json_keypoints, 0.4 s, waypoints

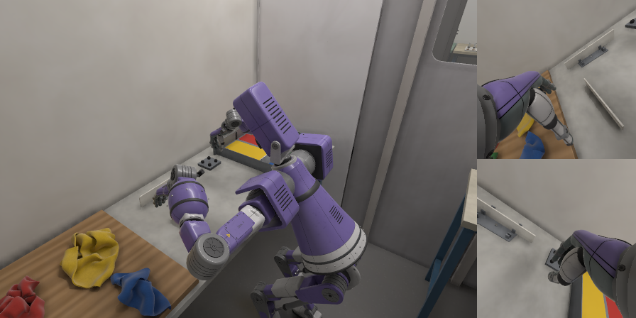R 570 -158 993, 0 0 -100, 100 -5 0, 24, tips 15 27 124, 21 66 125, 4 66 125, -13 67 122. L 398 329 1022, 0 0 -100, -100 0 0, 96, tips 15 12 123, 21 -106 124, 4 -106 125, -13 -107 122. Base. Camera -316 877 1760, 50 -69 -52, -82 -58 -2
{"right": {"points": [570.4, -158.0, 1112.8, 548.2, -157.3, 992.8, 592.6, -159.5, 992.8], "thumb": [15.0, 27.0, 124.2], "index": [20.9, 66.5, 125.4], "middle": [4.1, 66.3, 124.9], "ring": [-12.7, 66.8, 121.7]}, "left": {"points": [398.4, 328.9, 1142.4, 340.4, 328.8, 1022.4, 456.4, 328.9, 1022.4], "thumb": [15.0, 12.0, 123.1], "index": [21.1, -105.7, 124.2], "middle": [4.0, -106.2, 125.3], "ring": [-12.5, -106.9, 121.5]}, "base": [0.0, 0.0, 0.000]}

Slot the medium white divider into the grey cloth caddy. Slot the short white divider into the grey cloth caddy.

{"right": {"points": [569.9, -158.1, 1112.5, 547.7, -157.3, 992.5, 592.1, -159.5, 992.5], "thumb": [15.0, 27.4, 124.8], "index": [20.9, 66.7, 125.4], "middle": [4.1, 66.1, 124.9]}, "left": {"points": [398.6, 328.8, 1142.2, 340.6, 328.8, 1022.2, 456.6, 328.9, 1022.2]}, "base": [24.9, 52.8, -0.004]}
